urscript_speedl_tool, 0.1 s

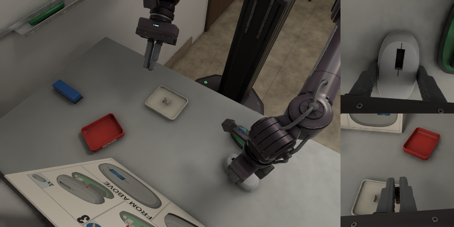R -66 452 451, -27 64 -72, -94 0 35, 7. L 190 580 175, 0 100 0, 80 0 60, 57. Camera 595, -1 85 53, 100 1 0

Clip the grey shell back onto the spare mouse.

speedl(in_tool([0.000, 0.000, 0.000, 0.00, 0.00, 0.00]), a=5) # right
rq_move(255) # right
speedl(in_tool([0.000, 0.006, -0.050, 0.00, 0.00, 0.00]), a=5) # left
rq_move(145) # left
